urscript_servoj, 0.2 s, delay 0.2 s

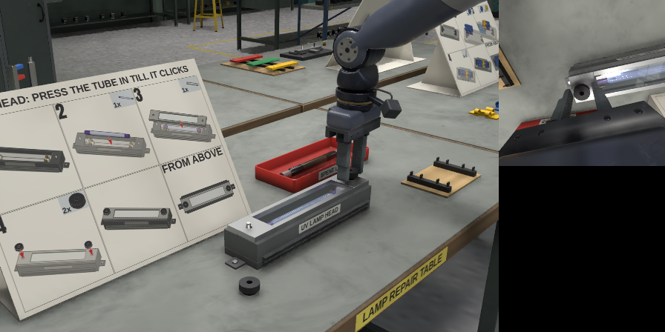R joints 37 38 86 0 56 -1, 433 -278 920, 0 0 -100, 59 81 0, 39. Torso joints 496. Base. Camera 548 700 1316, 7 -93 -37, -100 -7 0
servoj([0.6406, 0.6674, 1.4957, 0.0016, 0.9739, -0.0101])
rq_move(165)
set_torso([0.496])
set_base([0.000, 0.000, 0.0000])

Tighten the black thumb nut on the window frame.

servoj([0.6385, 0.6688, 1.4932, -0.0019, 0.9795, -0.8683])
